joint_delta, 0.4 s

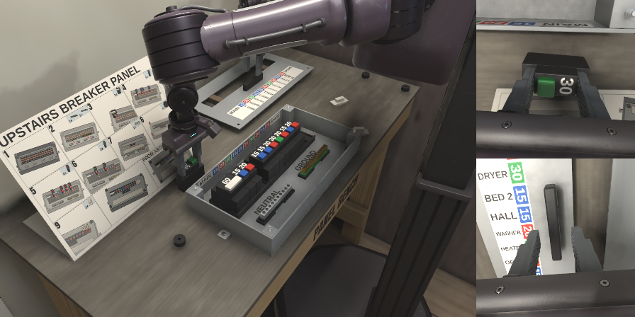R joints 91 40 -124 85 -56 4 56, 505 -260 901, 0 0 -100, 98 -18 0, 34. L joints 82 41 -116 93 -60 -7 127, 459 215 881, 0 1 -100, 24 97 0, 43. Torso joints 851. Base. Camera -2 859 1572, 34 -68 -65, -90 -44 -1

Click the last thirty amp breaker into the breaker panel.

R500499501503499498503500 L500500500500500500500490 B500500500
